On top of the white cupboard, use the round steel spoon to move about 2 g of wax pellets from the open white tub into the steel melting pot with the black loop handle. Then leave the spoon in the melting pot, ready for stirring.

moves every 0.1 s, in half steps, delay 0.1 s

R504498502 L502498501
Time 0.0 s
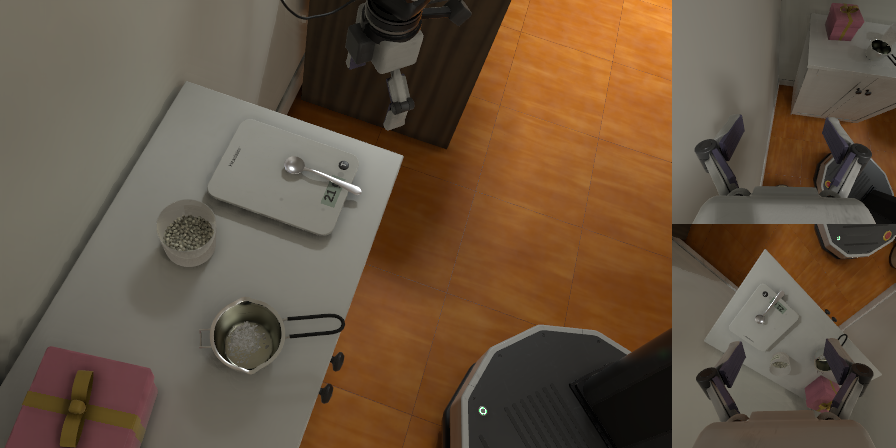C562 R530668385500600500545500411096e585593438 L579668178424562520522496597096e667571176

R504500502502496501500
R504504500506488500500
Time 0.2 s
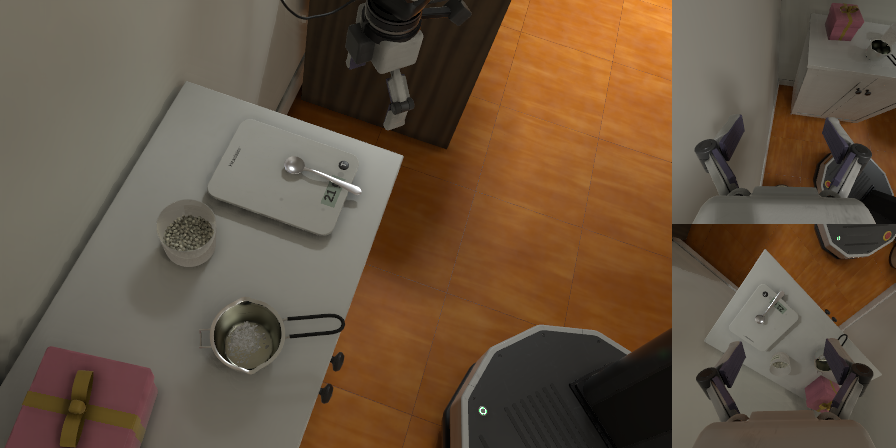C562 R530668385500600500545500411096e585593438 L579668178424562520522496597096e667571176

R506510500515474500500
R506518500523458501500
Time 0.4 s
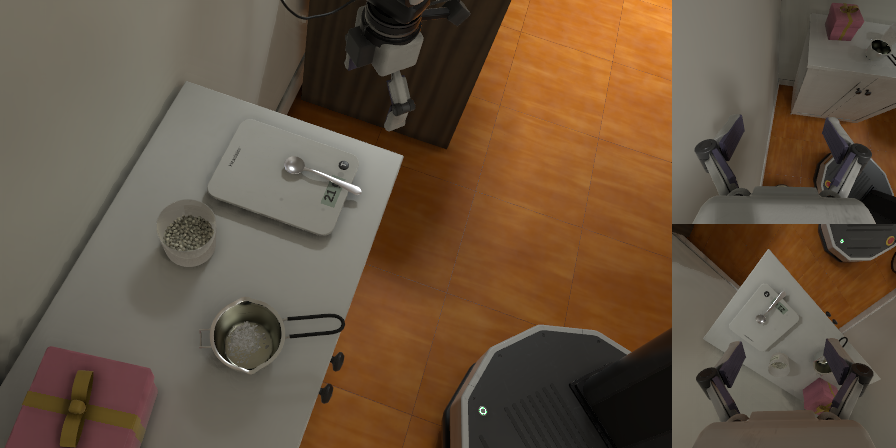C562 R530670385500600505552504415096e583588434 L579667179424562520522496597096e667571176

R506526500532442500500
R507536499540430501500
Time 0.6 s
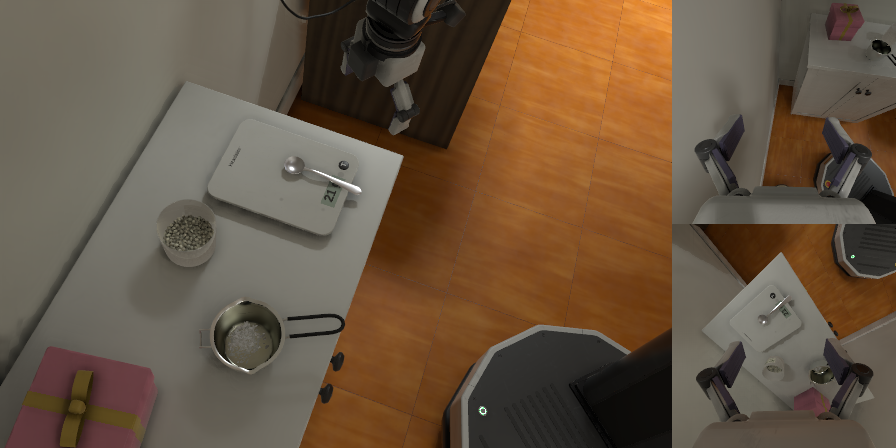C562 R530673385498599515567512427096e579581427 L579668178424562520522496597096e667571176

R507542499545422501500
R507546499545418501500
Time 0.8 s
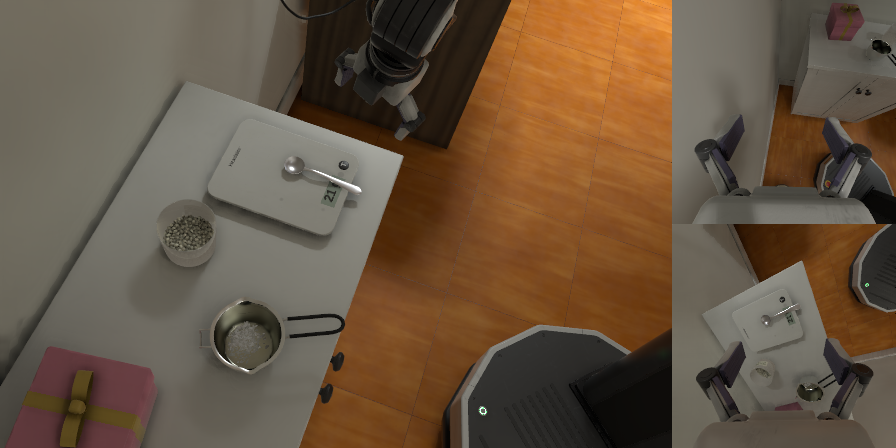C562 R530676385494596526580520443096e576578422 L579668178424562520522496597096e667571176

R505550498545418501500
R504556500545418501500 L504498502
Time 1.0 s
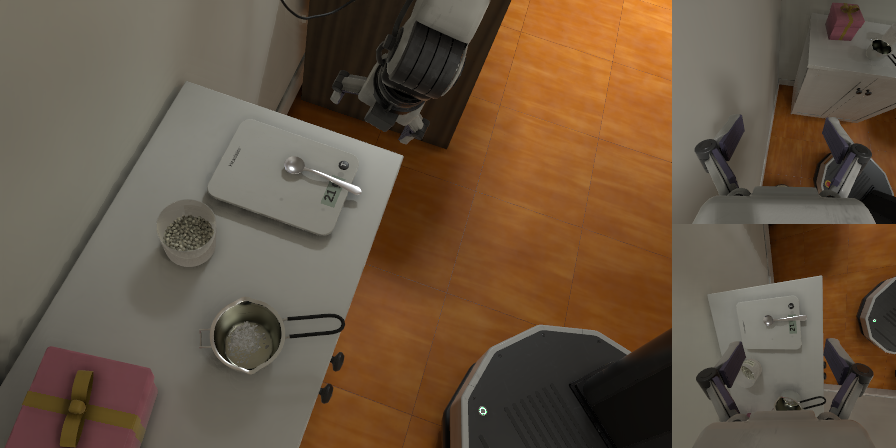C562 R531682384482590540594528480096e567573406 L579668178424562520522496597096e667571176

R505560498545418501500
R503564497545420501500
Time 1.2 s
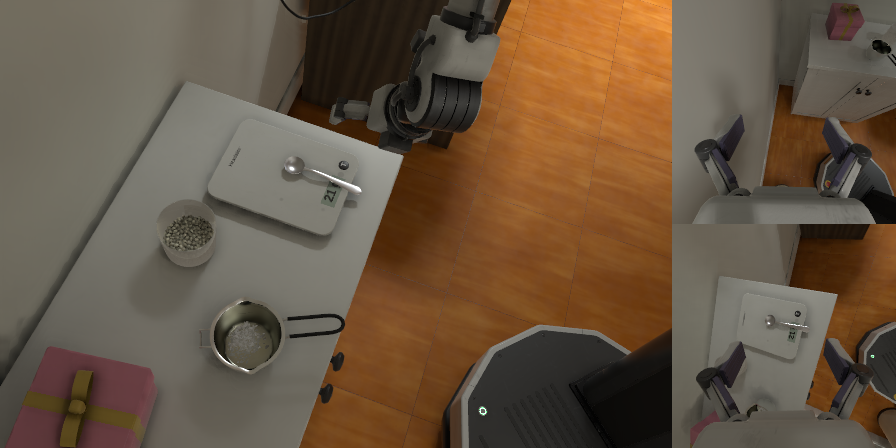C562 R531688384470583548595528512096e560575396 L579668178424562520522496597096e667571176

R503570497542422502500
R503576497542424502500
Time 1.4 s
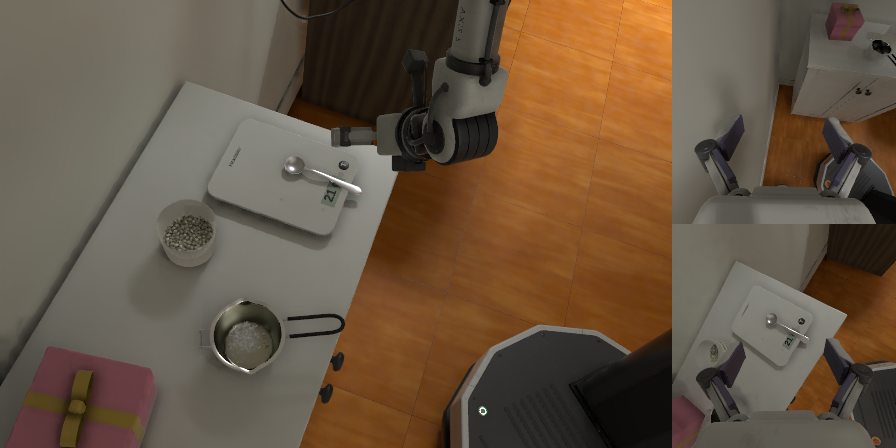C562 R531693384460577550591525534096e557578391 L579668178424562520522496597096e667571176

R503578497538428502500
R503580497536432502500
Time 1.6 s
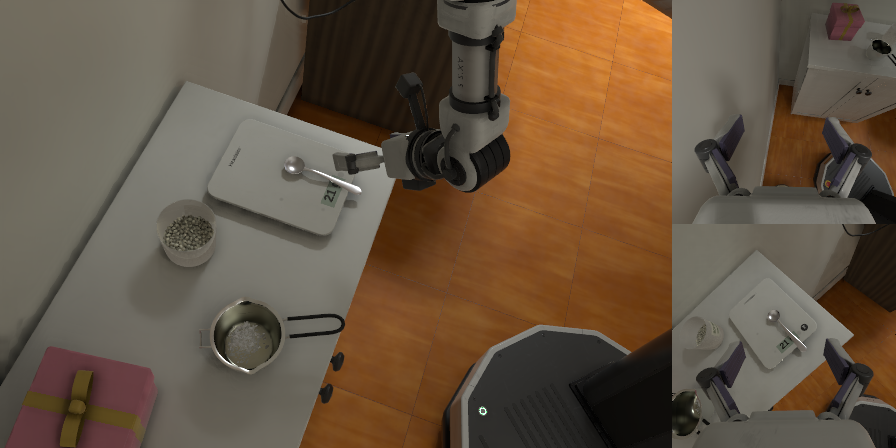C562 R531703383444568547575516565096e547592380 L579668178424562520522496597096e667571176

R503576497532440502500
R503570499527450502500
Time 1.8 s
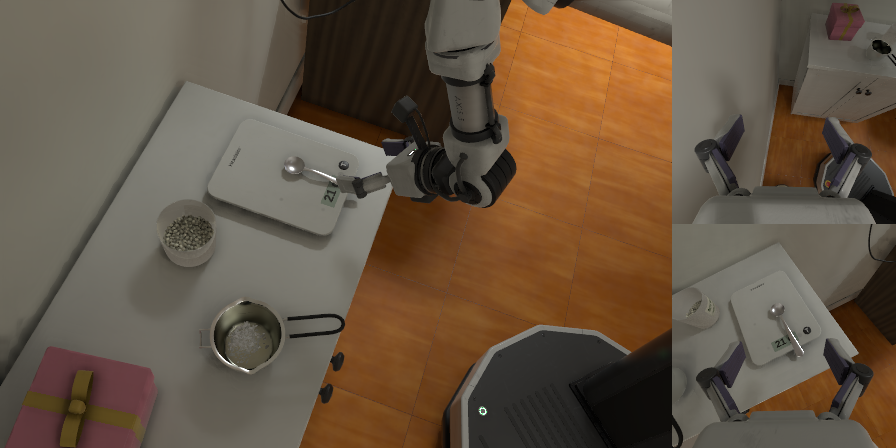C562 R532711383435563542559508580096e544604375 L579668178424562520522496597096e667571176

R500556500521462502500
R500538500514474502500
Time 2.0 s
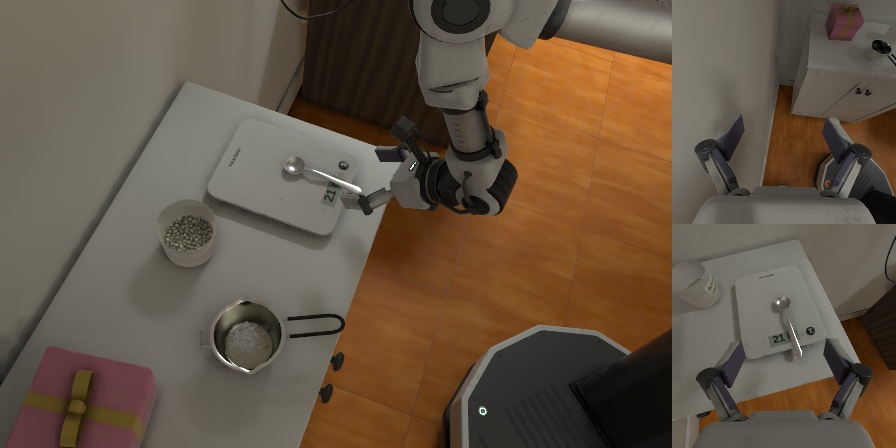C562 R532717382430561538549502587096e543609374 L579668178424562520522496597096e667571176

R502520501507486503500
hold
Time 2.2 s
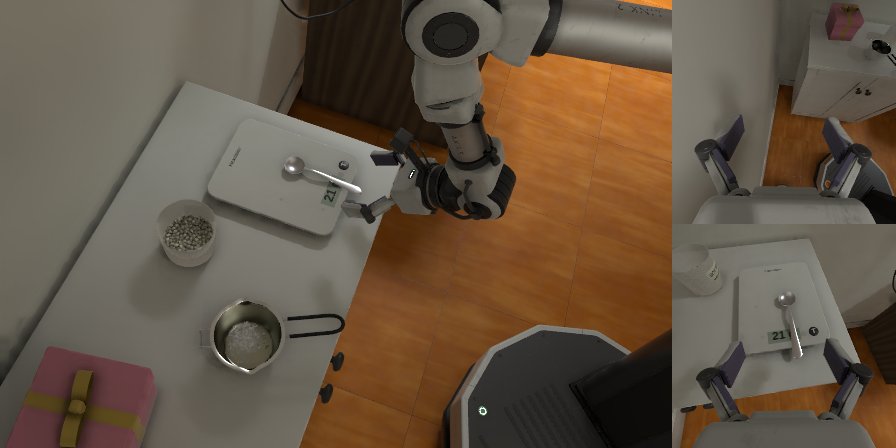C562 R532720382427558535541498591096e542617372 L579668178424562520522496597096e667571176

R501500503500498500500
hold
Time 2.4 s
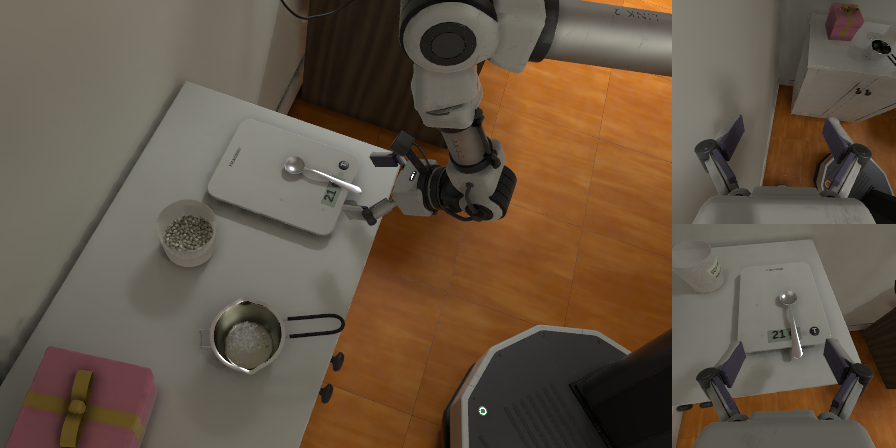C562 R532721382426558534541498591096e542618372 L579668178424562520522496597096e667571176

hold
R503508508500500504460
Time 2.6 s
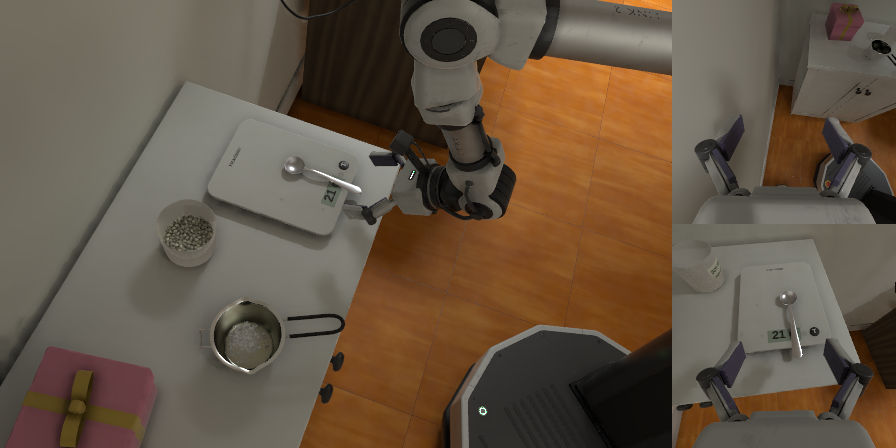C562 R532721382426558534541498591096e542617373 L579668178424562520522496597096e667571176

R505520513501500509460
R510532519504500512460
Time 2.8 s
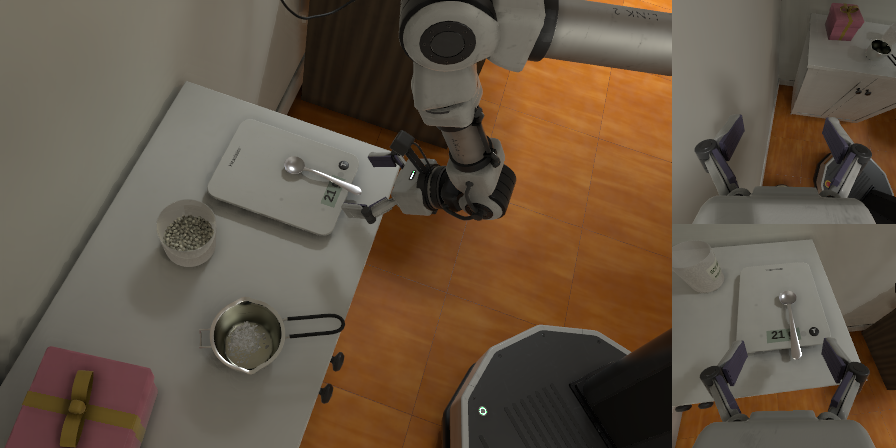C562 R532723383425556534541499591073e542621372 L579668178424562520522496597096e667571176

R511538522504500512465
R508536518503500510500
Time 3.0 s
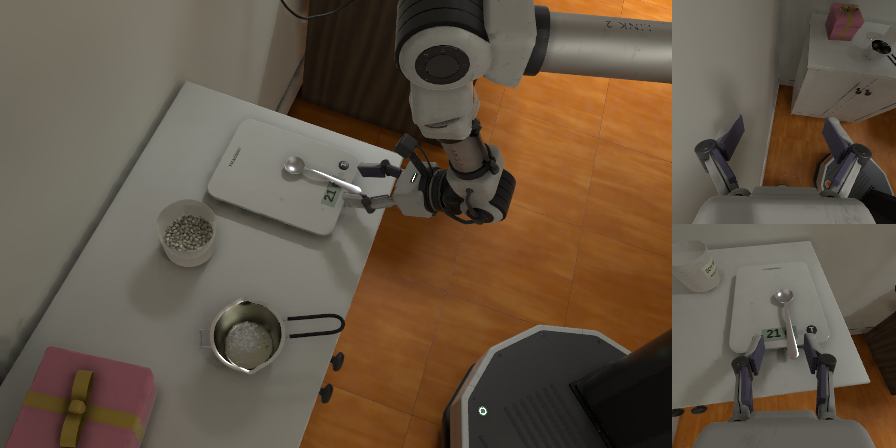C562 R533726385422552535541499591040e542627370 L579668178424562520522496597096e667571176

R504528512
R500520506
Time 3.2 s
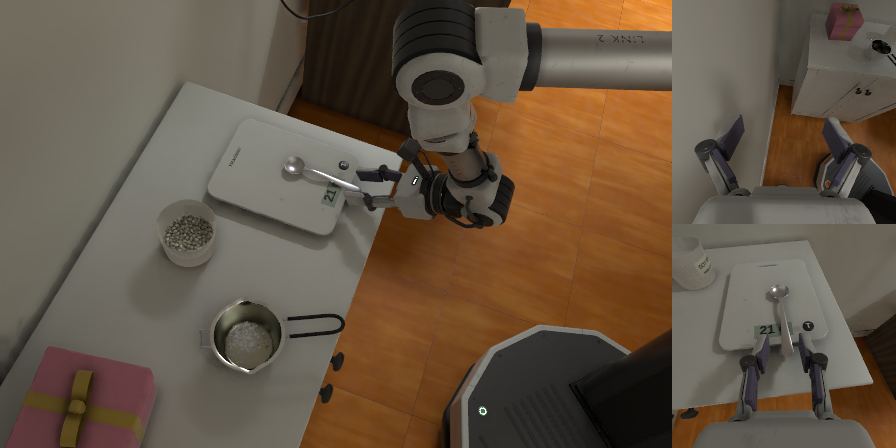C562 R533730387421551535541500591038e542632369 L579668178424562520522496597096e667571176

R500516504
R499510502
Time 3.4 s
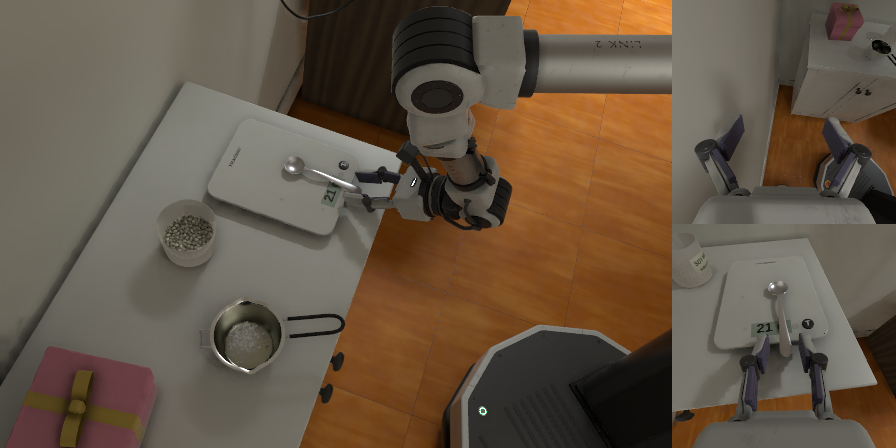C562 R533731387421551535541500591038e542633368 L579668178424562520522496597096e667571176

R500506500
hold
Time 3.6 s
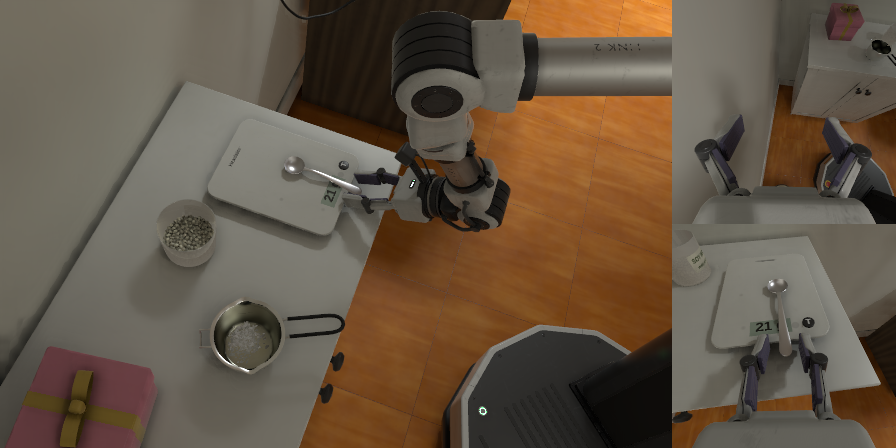C562 R533732387421551535541500591038e542634367 L579668178424562520522496597096e667571176

hold
hold
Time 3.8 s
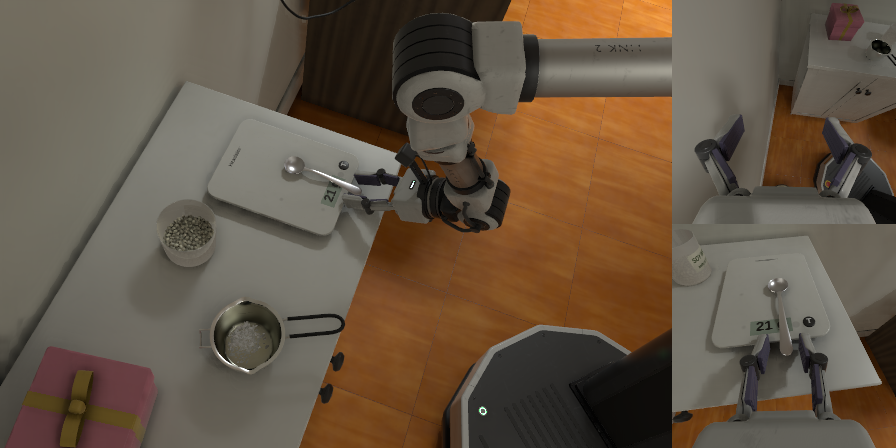C562 R533732387421551535541500591038e542634367 L579668178424562520522496597096e667571176

R499500502500500500462
hold
hold
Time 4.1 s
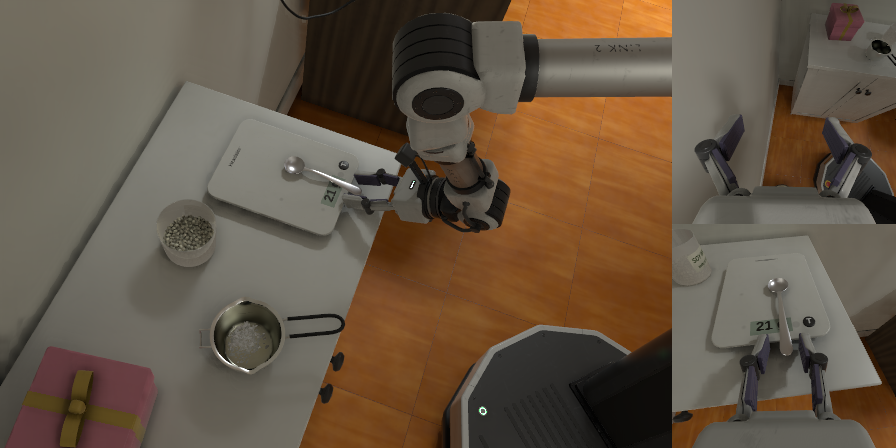C562 R533732387421551535540500591027e542634367 L579668178424562520522496597096e667571176

hold
hold
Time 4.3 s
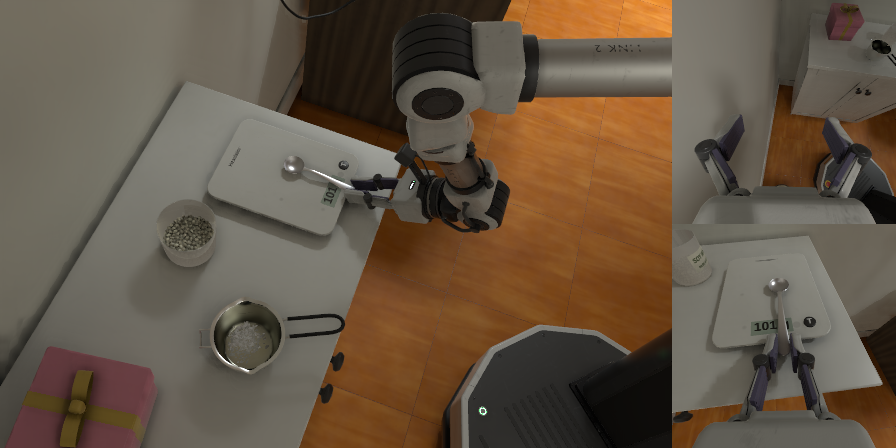C562 R533732387421551535540500591015e542634367 L579668178424562520522496597096e667571176

hold
hold
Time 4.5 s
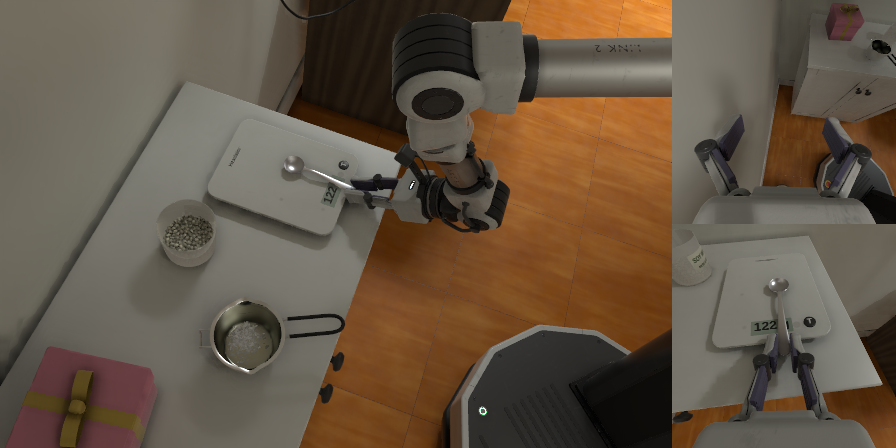C562 R533732387421551535540500591015e542634367 L579668178424562520522496597096e667571176

hold
R500490500500502500500
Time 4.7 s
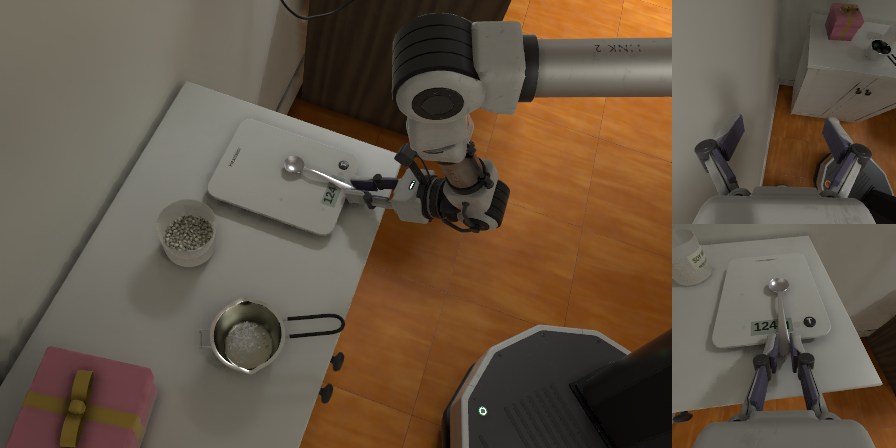C562 R533732387421551535540500591015e542634367 L579668178424562520522496597096e667571176

R497474497498506499500
R485452483504508495500
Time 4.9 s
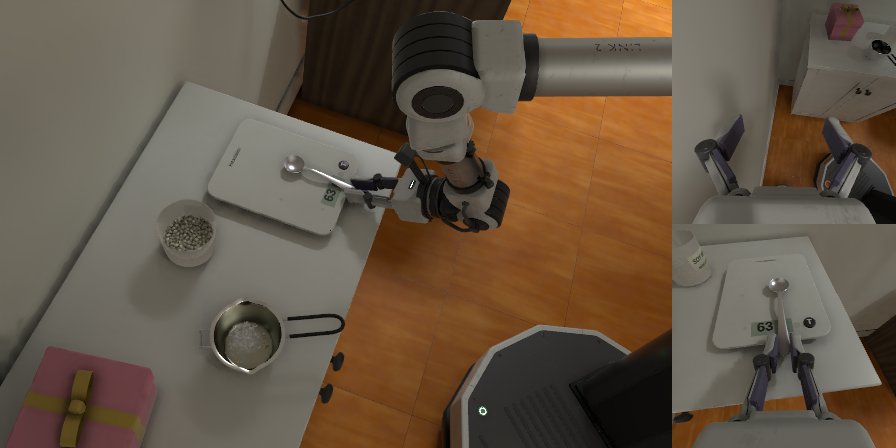C562 R532731387422551536541500591015e542633367 L579668178424562520522496597096e667571176

R471432466517508490500
R453426451530508484500
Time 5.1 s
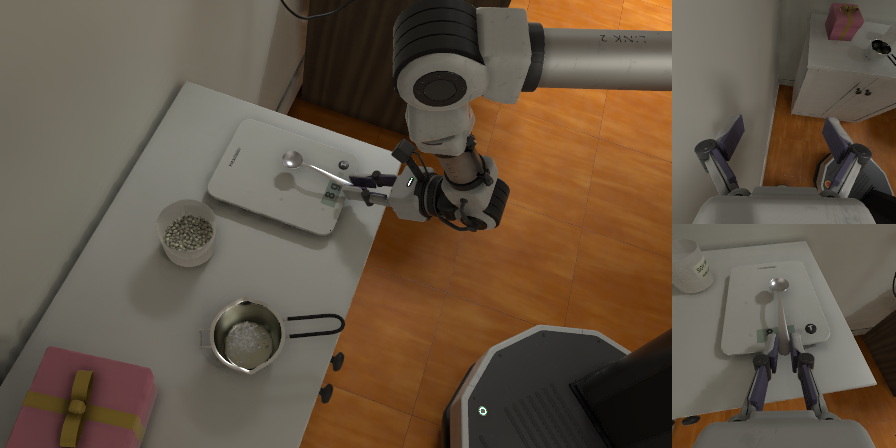C562 R530724384425552540544495590015e541624365 L579668178424562520522496597096e667571176

R442436442541508480500
R434454434541510480500
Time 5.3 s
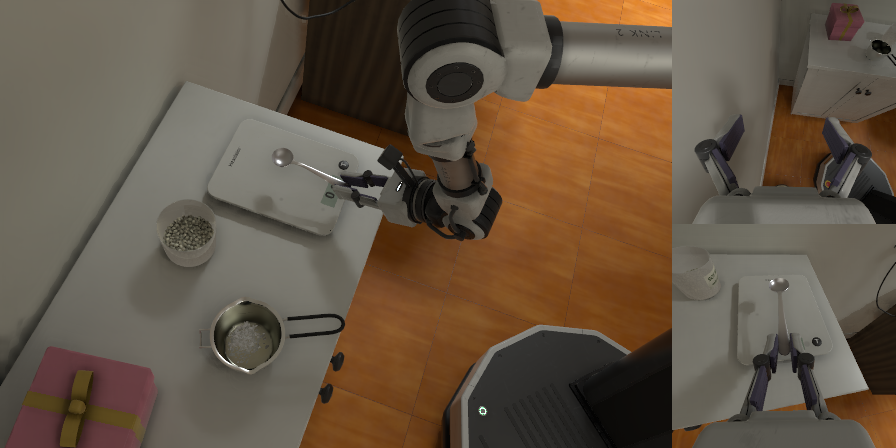C562 R526719380428552546545485588015e541618360 L579668178424562520522496597096e667571176

R427464425534516481500
R423468419518522483500
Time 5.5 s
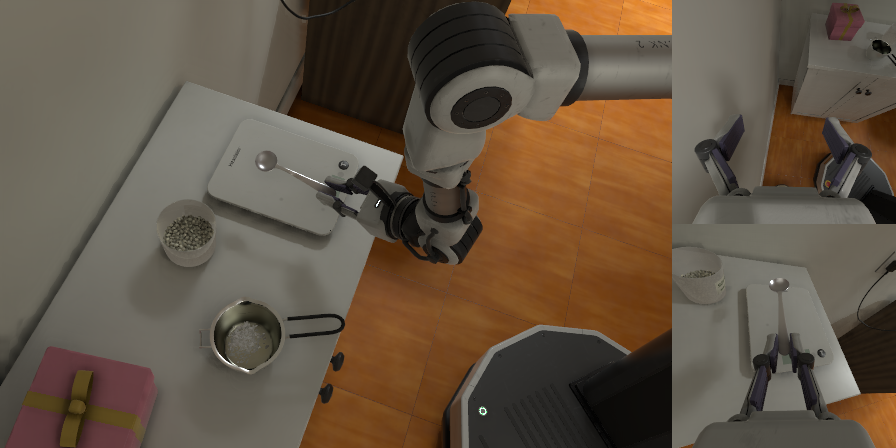C562 R519715373433549556547469583015e543612348 L579668178424562520522496597096e667571176

R421468414498526484500 L503498503
R418464415479528487500
